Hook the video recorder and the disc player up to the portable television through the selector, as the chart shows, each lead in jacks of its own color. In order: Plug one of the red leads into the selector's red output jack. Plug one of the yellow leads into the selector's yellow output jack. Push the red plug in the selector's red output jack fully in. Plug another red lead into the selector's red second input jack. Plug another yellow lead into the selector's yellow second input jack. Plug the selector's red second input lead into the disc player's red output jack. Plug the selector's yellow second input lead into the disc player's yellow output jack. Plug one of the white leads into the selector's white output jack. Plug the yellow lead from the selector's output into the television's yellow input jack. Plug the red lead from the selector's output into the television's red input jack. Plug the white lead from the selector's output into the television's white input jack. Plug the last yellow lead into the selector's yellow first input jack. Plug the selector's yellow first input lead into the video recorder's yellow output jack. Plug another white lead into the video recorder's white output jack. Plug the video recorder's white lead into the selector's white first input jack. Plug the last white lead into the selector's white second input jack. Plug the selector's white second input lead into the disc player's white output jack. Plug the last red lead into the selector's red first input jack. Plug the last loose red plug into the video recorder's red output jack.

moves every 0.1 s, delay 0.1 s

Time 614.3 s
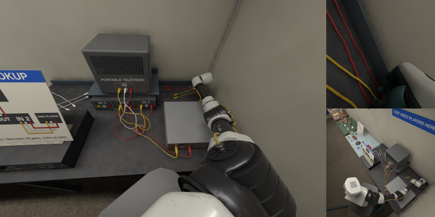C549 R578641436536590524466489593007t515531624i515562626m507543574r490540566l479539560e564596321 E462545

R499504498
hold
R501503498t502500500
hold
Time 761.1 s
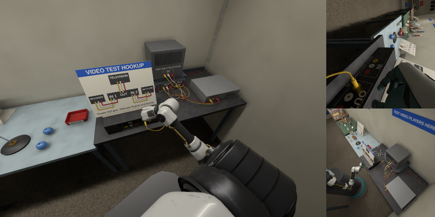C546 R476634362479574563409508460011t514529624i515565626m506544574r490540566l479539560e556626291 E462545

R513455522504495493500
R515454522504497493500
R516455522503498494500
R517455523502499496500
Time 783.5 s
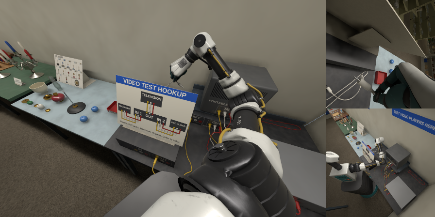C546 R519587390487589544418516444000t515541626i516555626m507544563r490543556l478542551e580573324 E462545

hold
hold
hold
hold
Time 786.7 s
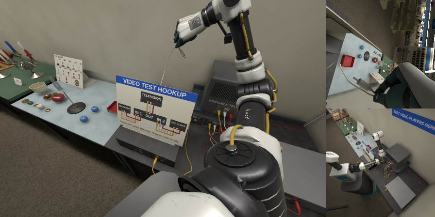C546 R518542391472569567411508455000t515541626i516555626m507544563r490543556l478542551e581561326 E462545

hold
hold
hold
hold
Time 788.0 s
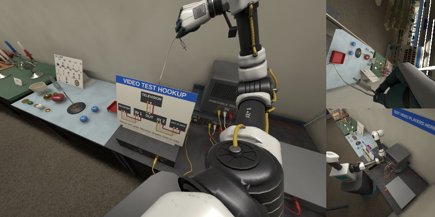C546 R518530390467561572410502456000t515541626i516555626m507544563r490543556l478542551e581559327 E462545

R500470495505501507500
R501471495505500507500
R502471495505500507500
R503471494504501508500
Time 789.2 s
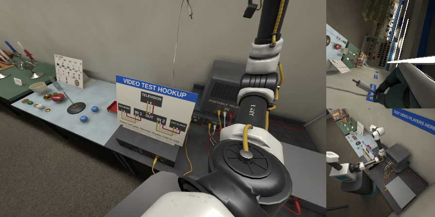C546 R521501385455538581411485457000t515541626i516555626m507544563r490543556l478542551e580554328 E462545

hold
hold
hold
hold
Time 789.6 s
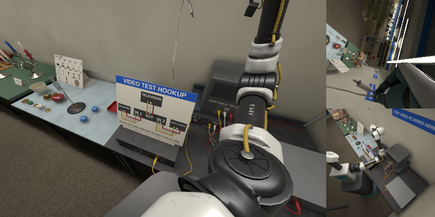C546 R521501385455538581411485457000t515541626i516555626m507544563r490543556l478542551e579554328 E462545

hold
hold
hold
B500501497
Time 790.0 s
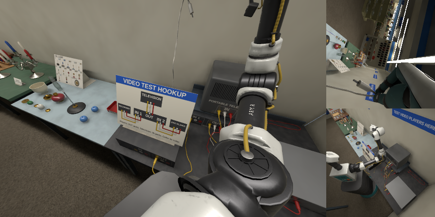C546 R521501385455538581411485457000t515541626i516555626m507544563r490543556l478542551e579554328 E462545

B499504487
R498498498 B498510470
B497515453
B497520440
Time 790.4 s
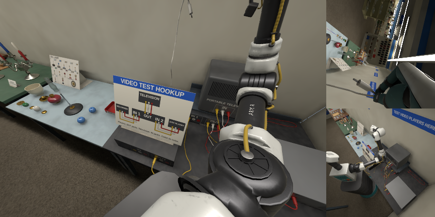C546 R521501385455538581411485457000t515541626i516555626m507544563r490543556l478542551e578554327 E462545

B497522432
B497523430
B497521434
B497518445
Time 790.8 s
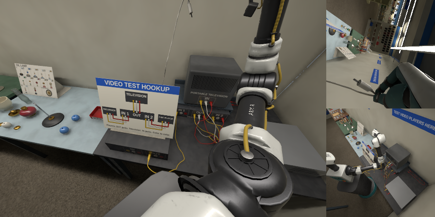C546 R521500385455538581411486457000t515541626i516555626m507544563r490543556l478542551e578554329 E462545

B498513458
B499507476
hold
hold
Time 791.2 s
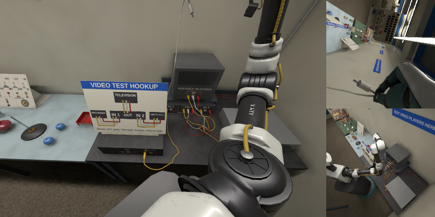C546 R522500386455538581411485457000t515541626i516555626m507544563r490543556l478542551e579554329 E462545

hold
hold
hold
hold
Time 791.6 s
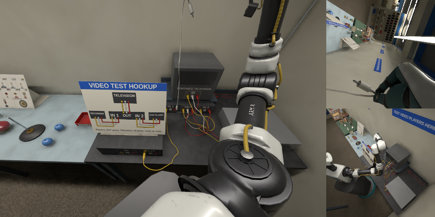C546 R521501385455538581411485457000t515541626i516555626m507544563r490543556l478542551e579554328 E462545

hold
hold
hold
R499498499
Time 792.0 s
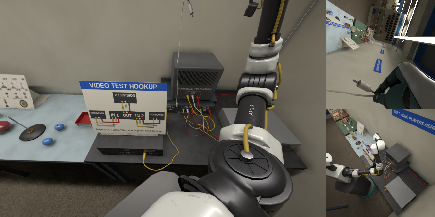C546 R521501385455538581411485457000t515541626i516555626m507544563r490543556l478542551e579554328 E462545

hold
hold
hold
hold
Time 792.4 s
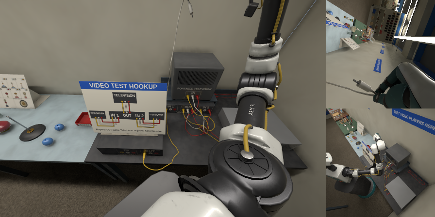C546 R521501385455538581411485457000t515541626i516555626m507544563r490543556l478542551e579554328 E462545

hold
hold
hold
hold
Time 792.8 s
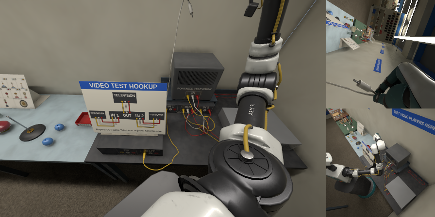C546 R521501385455538581411485457000t515541626i516555626m507544563r490543556l478542551e579554328 E462545

hold
hold
hold
hold
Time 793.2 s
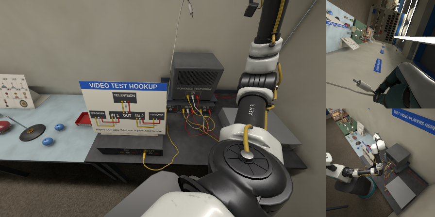C546 R521501385455538581411485457000t515541626i516555626m507544563r490543556l478542551e579554328 E462545

hold
hold
hold
hold
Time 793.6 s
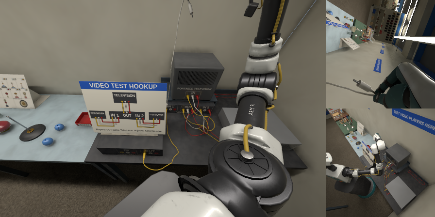C546 R521501385455538581411485457000t515541626i516555626m507544563r490543556l478542551e579554328 E462545

hold
hold
hold
hold
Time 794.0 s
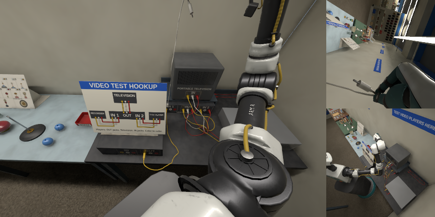C546 R521501385455538581411485457000t515541626i516555626m507544563r490543556l478542551e579554328 E462545

hold
hold
hold
hold
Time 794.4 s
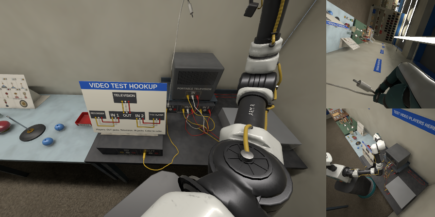C546 R521501385455538581411485457000t515541626i516555626m507544563r490543556l478542551e579554328 E462545

hold
hold
hold
hold
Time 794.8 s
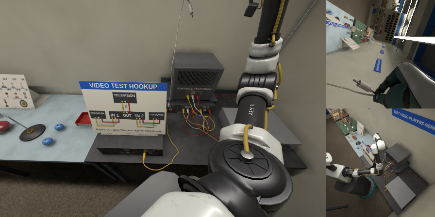C546 R521501385455538581411485457000t515541626i516555626m507544563r490543556l478542551e579554328 E462545

hold
hold
hold
hold
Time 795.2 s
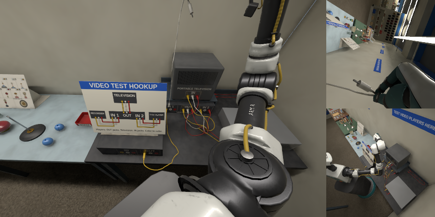C546 R521501385455538581411485457000t515541626i516555626m507544563r490543556l478542551e579554328 E462545

R497498499 B500500499
R495498500500499500500 B500501497
R494498500 B500501495
R492498501500499500500 B500502492
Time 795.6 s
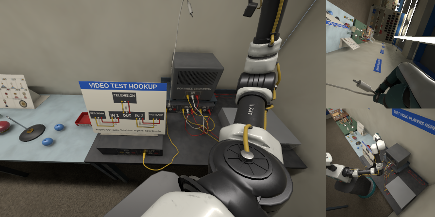C546 R520501385454538580411485457000t515541626i516555626m507544563r490543556l478542551e578554329 E462545

R490498501500498500500 B500502490
R488498502500497500500 B500503488
R486497502501497500500 B501503486
R485498503500497500500 B501503484
